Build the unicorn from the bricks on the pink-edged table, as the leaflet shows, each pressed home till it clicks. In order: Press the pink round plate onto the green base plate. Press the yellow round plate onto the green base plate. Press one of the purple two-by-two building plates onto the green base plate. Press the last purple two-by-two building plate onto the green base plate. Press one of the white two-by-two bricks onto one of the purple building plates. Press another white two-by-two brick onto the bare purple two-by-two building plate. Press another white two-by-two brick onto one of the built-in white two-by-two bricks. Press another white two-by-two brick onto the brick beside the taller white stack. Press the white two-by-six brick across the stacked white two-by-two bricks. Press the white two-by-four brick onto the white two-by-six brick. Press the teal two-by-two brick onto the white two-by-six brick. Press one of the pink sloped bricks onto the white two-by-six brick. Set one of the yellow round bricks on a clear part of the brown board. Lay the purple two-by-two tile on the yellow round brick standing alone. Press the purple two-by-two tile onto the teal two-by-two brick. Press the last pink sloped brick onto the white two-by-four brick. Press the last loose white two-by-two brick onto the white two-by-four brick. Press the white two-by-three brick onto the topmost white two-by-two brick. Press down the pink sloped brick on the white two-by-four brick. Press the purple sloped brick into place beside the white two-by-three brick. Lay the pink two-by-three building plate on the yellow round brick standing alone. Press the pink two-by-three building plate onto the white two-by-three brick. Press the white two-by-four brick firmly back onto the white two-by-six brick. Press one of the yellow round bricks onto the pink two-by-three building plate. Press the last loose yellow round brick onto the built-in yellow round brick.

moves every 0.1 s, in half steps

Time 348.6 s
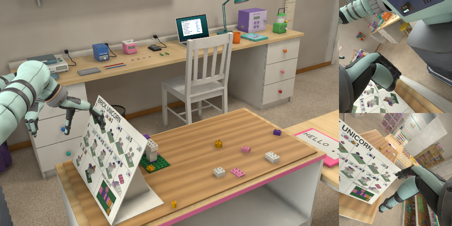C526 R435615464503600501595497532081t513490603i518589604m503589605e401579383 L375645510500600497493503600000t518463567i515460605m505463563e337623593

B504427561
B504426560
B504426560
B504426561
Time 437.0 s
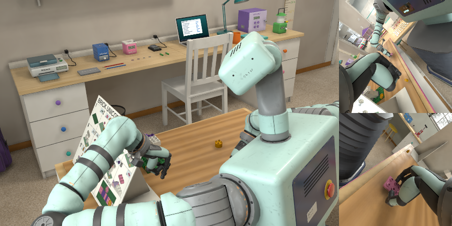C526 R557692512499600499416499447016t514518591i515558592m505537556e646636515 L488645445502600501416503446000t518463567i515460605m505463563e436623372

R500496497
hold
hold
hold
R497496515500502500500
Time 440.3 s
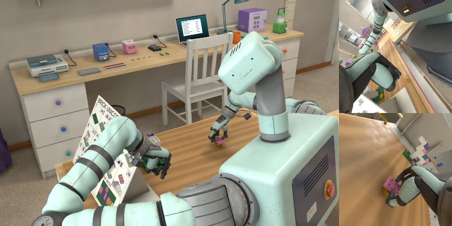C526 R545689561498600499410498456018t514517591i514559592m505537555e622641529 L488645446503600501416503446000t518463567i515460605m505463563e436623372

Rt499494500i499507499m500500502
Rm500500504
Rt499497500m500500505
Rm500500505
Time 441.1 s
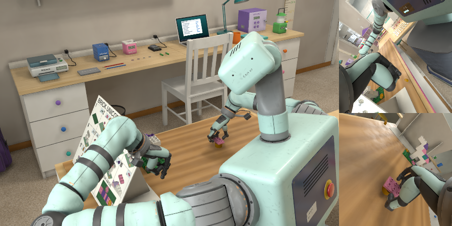C526 R545689561498600499410498456027t513512591i513567591m505536562e622641529 L488645446502600501416503446000t518463567i515460605m505463563e436623372

R500480497
R502474499
R502472499
R500480497
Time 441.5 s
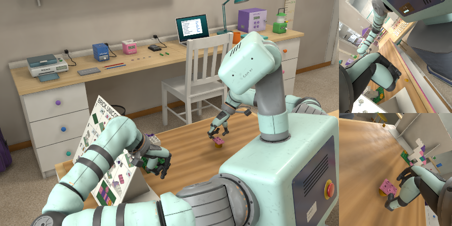C526 R545684561498600500410498456027t513512591i513567591m505536563e623639530 L488645445502600501416503446000t518463567i515460605m505463563e436623372

R500488497
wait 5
R500496497
hold
hold
hold
Rt501499503i499502505
Rt502494509i499509511
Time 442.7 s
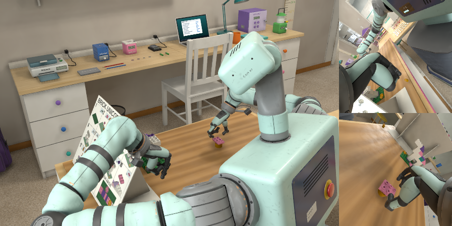C526 R545684561498600499410498456028t513512591i513567591m505536563e623638530 L488645446502600501416503446000t518463567i515460605m505463563e436623372

Rt501486512i499517512
Rt500481509i501518507
Rt501484504
Rt500492501
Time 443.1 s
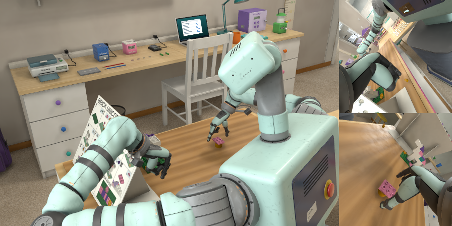C526 R545684561498600499410498456057t514493604i513588604m505536563e623638530 L488645446502600501416503446000t518463567i515460605m505463563e436623372

Rt499497500i500501500
hold
R500498497t499506501i500498501
R500500497500498497500t499512501i500492501
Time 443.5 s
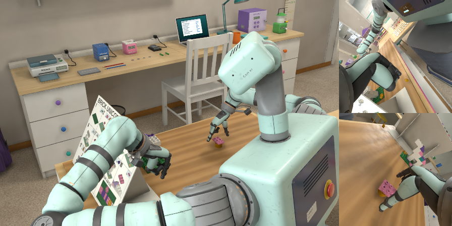C526 R545684561498600499410498456059t513491604i513588604m505536563e623638530 L488645446502600501416503446000t518463567i515460605m505463563e436623372

R500504497502496496500t500512501i500488501
R500506497t500511500i500488500
R503508497t500506499i500488500
R503508497t500504498i500494500
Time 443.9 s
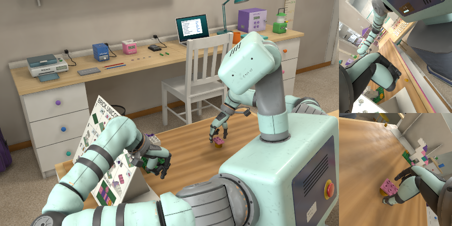C526 R545686561500600500411500455036t513505605i513572605m505536563e622639530 L488645446503600501416503446000t518463567i515460605m505463563e436623372

R502506499t500507499i500493500
R500502497t500511500i500490500
R500500497t500511500i500488500
Rt500510500i500488500
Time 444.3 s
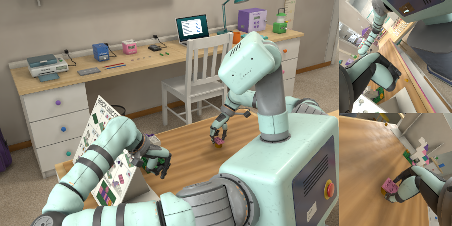C526 R545687561500600500411500455020t513516604i513560605m505536563e622640530 L488645446503600501416503446000t518463567i515460605m505463563e436623372

Rt500509500i500495500
Rt500498500i500499500
Rt500502499i500495499m500500499
R500492497i501493498m500500497
R500486497t500506499i500493499
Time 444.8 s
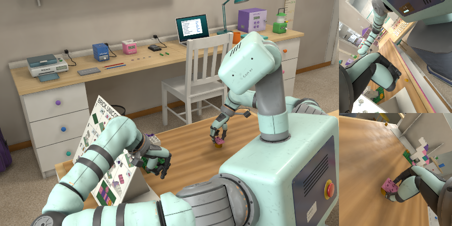C526 R545687561500600500411500455018t513517604i513558605m505536561e622640530 L488645446503600501416503446000t518463567i515460605m505463563e436623372

R502480499m500500497
R502476499m500500497
R500472497i501495499
R500472497m500500498
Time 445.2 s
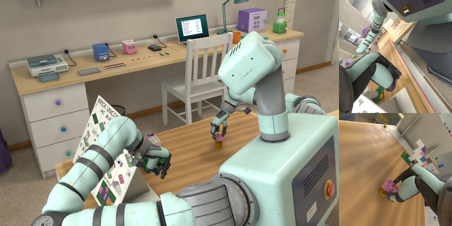C526 R545683561500600500411500455017t513517604i512557606m505536558e622637530 L488645446502600501416503446000t518463567i515460605m505463563e436623372

R500478497
R500486497
hold
R502494499
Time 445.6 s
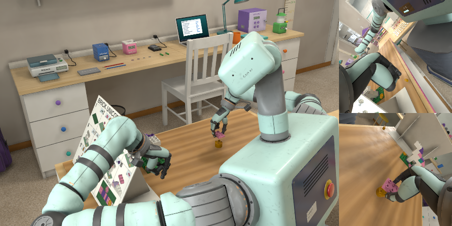C526 R545680561500600500411500455017t513517604i513557606m505536557e623636530 L488645446503600501416503446000t518463567i515460605m505463563e436623372

hold
hold
R488490492
R473482483
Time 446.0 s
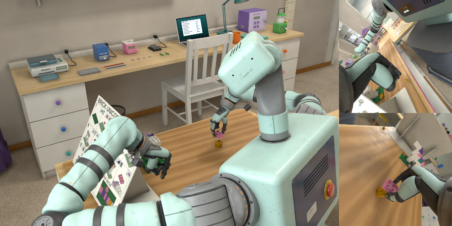C526 R544679561500600500411500455017t513517604i513557606m505536557e622636531 L488645446502600501416503446000t518463567i515460605m505463563e436623372

R450470474
R431460464
R421454462
R420452460498500501500
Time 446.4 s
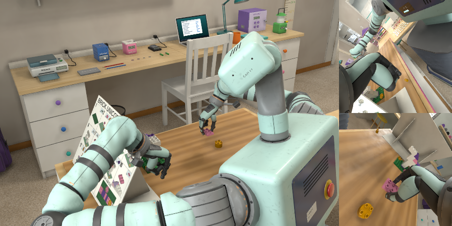C526 R530672554501600500411501455017t513517604i513557606m505536557e614635534 L488645446502600501416503446000t518463567i515460605m505463563e436623372

R418454459
R416456459498498501500
R416458459
R416462459
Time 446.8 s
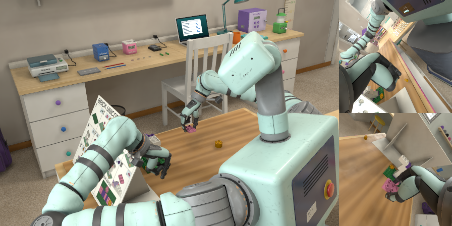C526 R513664547501600499411500454017t513517604i513557606m505536557e598633537 L488645445502600501416503446000t518463567i515460605m505463563e436623372

R414464457500500503500
R414466457
R414472457498498501500
R414476460
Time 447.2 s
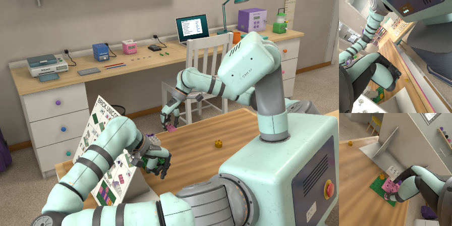C526 R492656537500600498412499453017t513517604i513557606m505536557e580631537 L488645445502600501416503446000t518463567i515460605m505463563e436623372

R422482463500500503500
R436490467
R461502478
R483508489
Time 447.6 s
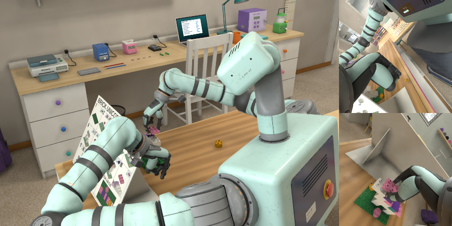C526 R477655530500600498412499453017t513517604i513557606m505536557e566630534 L487645445503600501416503446000t518463567i515460605m505463563e436623372

R496508495
hold
R503498500
Rt501506499m500501499
